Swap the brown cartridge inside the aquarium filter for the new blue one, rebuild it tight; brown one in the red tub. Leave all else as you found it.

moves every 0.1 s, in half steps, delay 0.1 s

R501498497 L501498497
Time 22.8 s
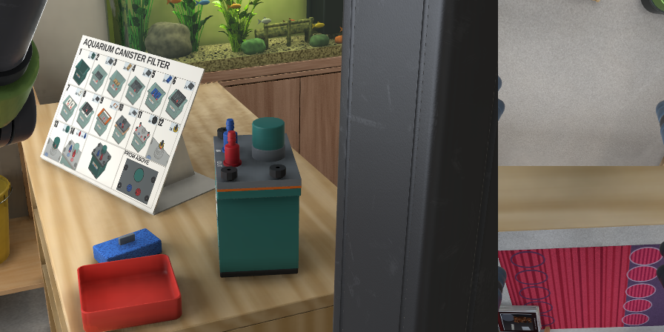C524 R567641545500600500462500592126t500425646i512574647m488574647e567558479 L383641469500600500538500408126t500575645i512426647m488426647e429558422

R501492497e499488507 L501492497e496488506
R501478497e499474507 L501478497e496474506
R501462497e498458505 L501462497e495458504
R500452496e498446505 L503452496e496446506
R502454495e499448507 L503454496e496448506
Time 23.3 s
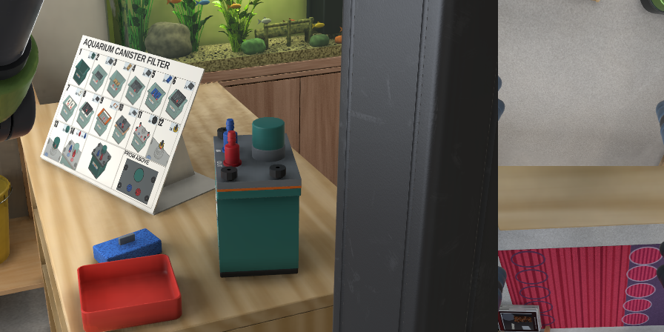C524 R567638545500600500462500592126t500425646i512574647m488574647e567554479 L383638469500600500538500408126t500575645i512426647m488426647e429554422

Re499462507 Le496462506
L503484496
hold
hold
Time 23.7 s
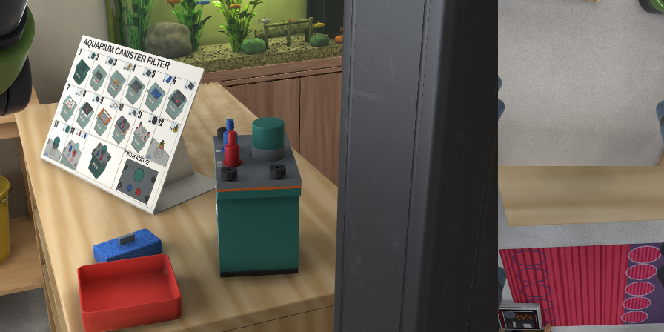C524 R567633545500600500462500592126t500425646i512574647m488574647e567550479 L383633468500600500538500408126t500575645i512426647m488426647e429550422

R499496498
hold
hold
R493494499501490502500t500507500i500493500m500493500 L511496504500514500500t500492500i500508500m500508500
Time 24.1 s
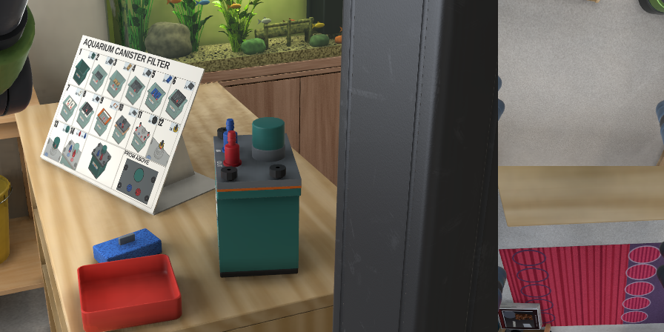C524 R567633545500600500462500592126t500425646i512574647m488574647e567550479 L383633469500600500538500408126t500575645i512426647m488426647e429550422

R485490505502478504500t500512500i500488500m500488500 L522494514499530498500t500488500i500512500m500512500
R474482510503464507500i500489500m500489500 L536490525499552498500t500488500i500512500m500512500
R468474513506454508500t500511499i500490499m500490499 L548488535499570498500t500489500i500511500m500511500
R460464513510444511500t500511500i500489500m500489500 L560484542498586496500t500489500i500511500m500511500
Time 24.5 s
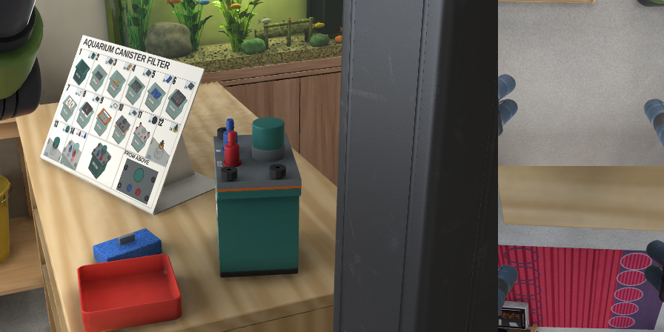C524 R563631547497600501448498585106t500438646i512561647m488561647e565550478 L387632472501600500516499401105t500562646i512439647m488439647e433552423

R455454513511434513500t500511500i500489500m500489500 L569478547498598496500t500489500i500511500m500511500
R451442508512428512500t500512500i500488500m500488500 L575474550498604496500t500489500i500511500m500511500
R447430505515422513500t500511500i500489500m500489500 L579470549499606494500t500489500i500511500m500511500
R445420500519420511500t500511500i500489500m500489500 L582468550499608494500t500489500i500511500m500511500
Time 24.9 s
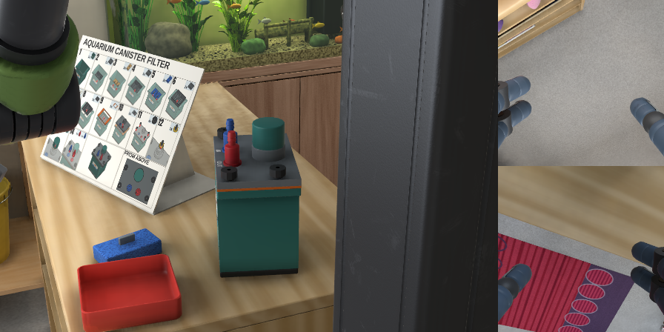C524 R555623549489599505421488560079t500452646i512547647m488547647e563556472 L398629480503600498462499407079t500549646i512452647m488452647e444556422

R440410496520418510500t500512500i500488500m500488500 L582466547499608494500t500489500i500511500m500511500
R436404487520420510500t500512500i500488500m500488500 L585464543501608493500t500489500i500512500m500512500
R429400477520422508500t500512500i500488500m500488500 L589462542501608493500t500488500i500512500m500512500
R421402465518424505500t500505499i500496499m500496499 L590458539503608492500t500495499i500504499m500504499
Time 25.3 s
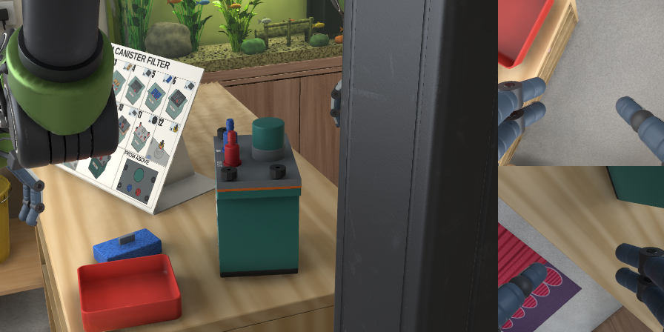C524 R545609548480598509404479518052t500465646i512534647m488534647e561561463 L412624488505600496417502444053t500536646i512466647m488466647e454561419

R413408458516428501500t500520495i500484497m500484497 L592454538503610492500t500480495i500515497m500515497
R403422451513436498500t500504499i500497499m500497499 L591452536505610491500t500496499i500503499m500503499
R396436450509442496500t500519495i500485497m500485497 L592450535505610491500t500481495i500515497m500515497
R391452448505450493500t500494502i500503501m500503501 L592452535505608491500t500505502i500498501m500498501
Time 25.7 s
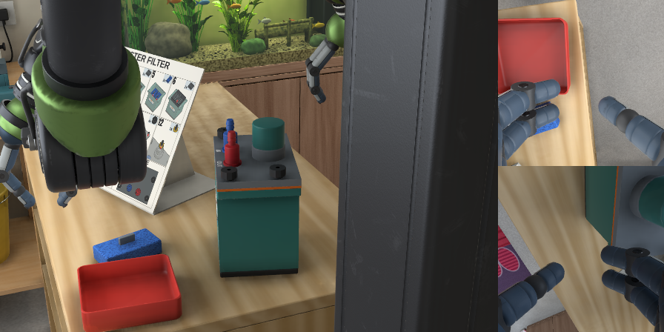C524 R533597542477597509404479484032t500476643i512525645m488525645e558564458 L424617493506600494400506494033t500524644i512474645m488474645e459565414

R390466446503456492500 L591452536505608491500
R393478449500462491500 L588456535505604491500t500510503i500494502m500494502
R400488453498468492500 L584458535506600488500
R408494460496474491500 L578464533506592488500
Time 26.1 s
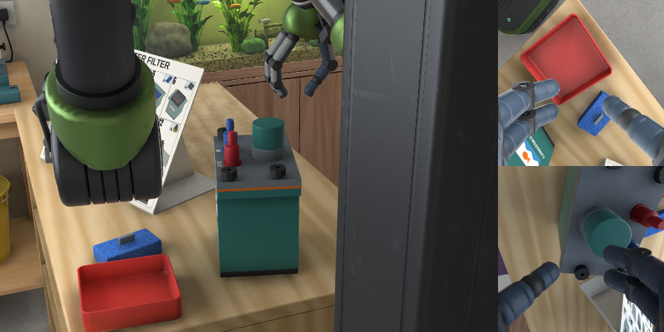C524 R514591534481598505410484459038t500472645i512527646m488527646e550564454 L441609500507599492418510556038t500528645i512473646m488473646e465567410

R416500465494478492500 L568468531506584490500
R427504468495482494500 L560474529505574491500
R440506471495484494500 L552478524505562493500
R450506475497488495500 L544482521504552494500
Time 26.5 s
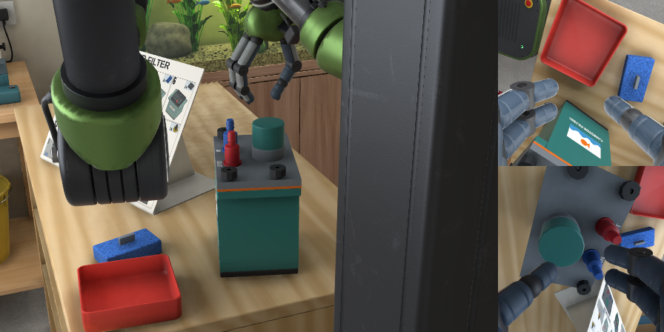C524 R501592529485599500415487450039t500471645i512528646m488528646e544562454 L451605505508599491450512586039t500529646i512473647m488473647e466567411

R459504480498490496500 L536484516504540494500
R473502486 L524488508502526495500
R485500492
L504496500
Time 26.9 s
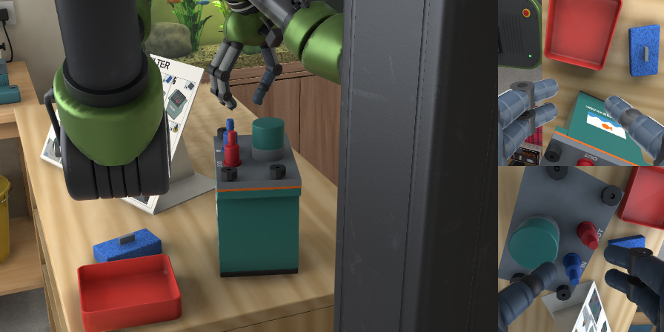C524 R496593527487599498417488446039t500471645i512528646m488528646e541561454 L455603507509599490466512593039t500529646i512473647m488473647e466566412

hold
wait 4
R503498496 L500498496
L502498495
hold
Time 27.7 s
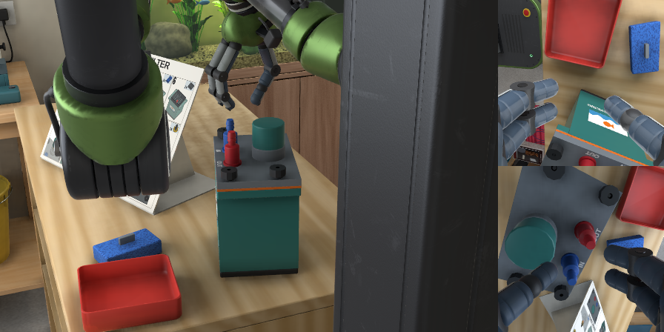C524 R496593526486599498417488446039t500471645i512528646m488528646e541561454 L455603507509599490467512593039t500529646i512473647m488473647e466566412

hold
hold
hold
B500499501
B500496504
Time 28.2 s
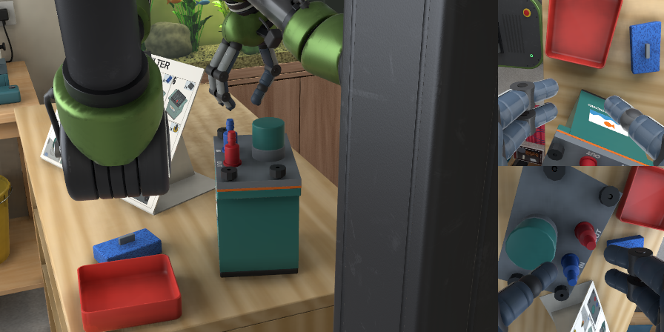C524 R496593526486599498417488446039t500471645i512528646m488528646e541561454 L455603507509599490467512593039t500529646i512473647m488473647e466566412

B499490508
R504498498 B498484512
B498479517
B498474521
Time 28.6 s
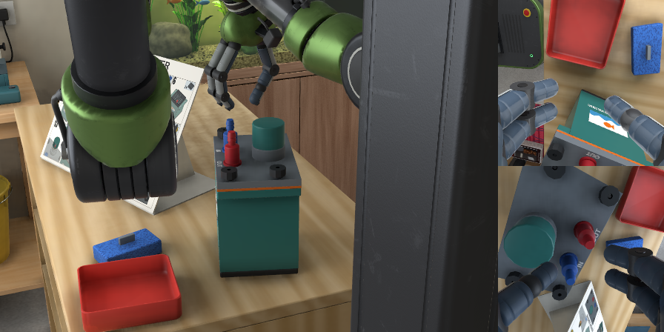C524 R495593527487599498418488444039t500471645i512528646m488528646e543561455 L456603506510599491464512593039t500529646i512473647m488473647e469566412

B497469526
L503498501 B497464529
B497460533
B497456537
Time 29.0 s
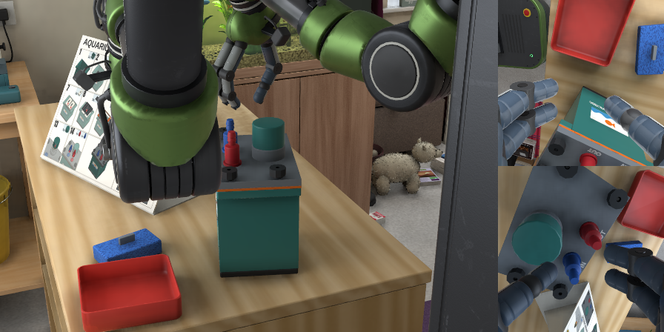C524 R497592528487599497423488437039t500471645i512528646m488528646e551561461 L460603504511599492456512589039t500529646i512473647m488473647e481566411

B496451541
B496447544
B496443547
B496440550
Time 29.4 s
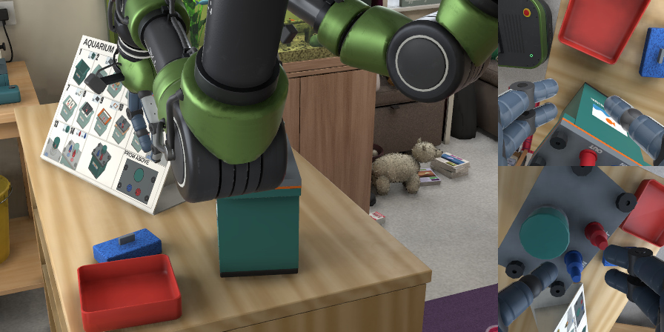C524 R499592530487599495432488428039t500471645i512528646m488528646e560561470 L464603502512599493445512583039t500529646i512473647m488473647e497566412

B496437552
B496434554
B496431556
B496429558
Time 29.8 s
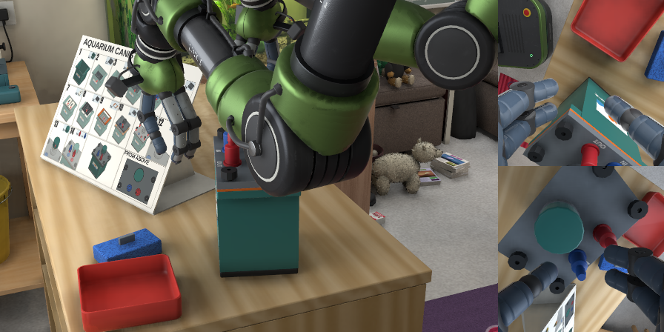C524 R501593533488599493444488418039t500471645i512528646m488528646e570561484 L471603500512599495433512574039t500529646i512473647m488473647e517566417

B496428560
B496427561
B496426561
B496425561
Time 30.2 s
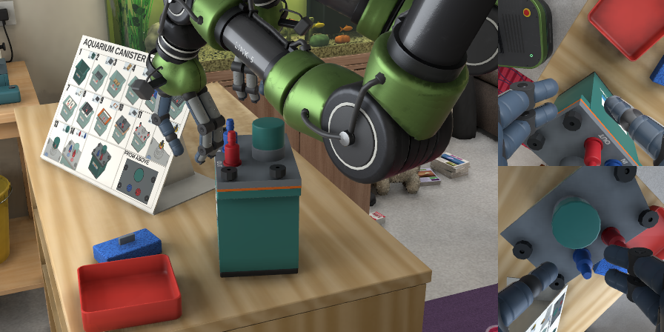C524 R502592537489599491459488410039t500471645i512528646m488528646e579561500 L479603499513599497422512561039t500529646i512473647m488473647e538566425

B496425562
B496426562
B496427561
B496427560
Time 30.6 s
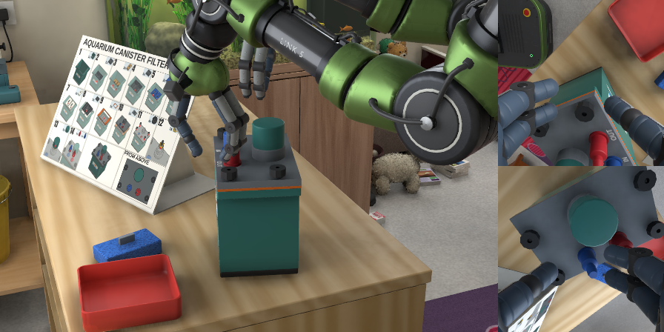C524 R503593541491599490475488404039t500471645i512528646m488528646e585561518 L486603499513599499412512546039t500529646i512473647m488473647e558566437

B496428559
B494429558
R528492511498500501500 B495433555
B496435552
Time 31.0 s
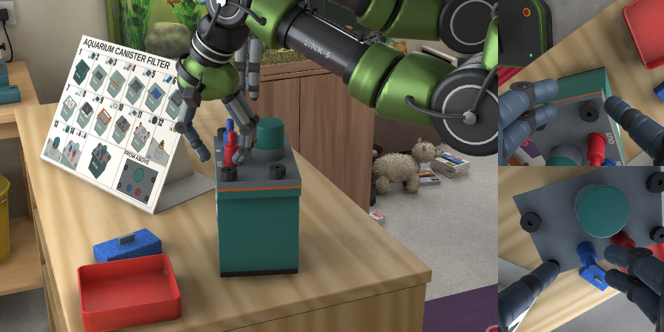C524 R501593543494599489491488401039t500471645i512528646m488528646e591563536 L491603499514599502406513531039t500529646i512473647m488473647e577567451

B496438550
B497442548
B497446546
B498450543
